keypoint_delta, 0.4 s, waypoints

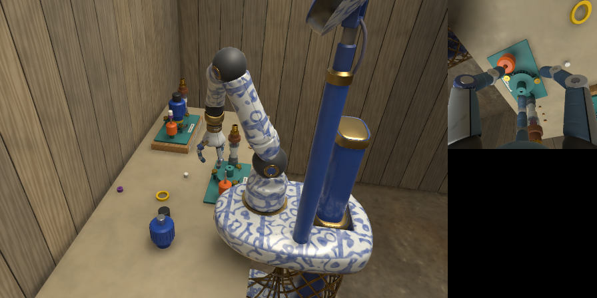R -17 833 1105, 0 100 -1, -44 1 90, 67, tips 0 -42 146, 36 21 146, -36 21 146. Base. Camera 1042, 2 57 82, 100 -3 0

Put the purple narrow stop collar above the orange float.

R500500500502500496498500504i500500500m500501500 B514497500
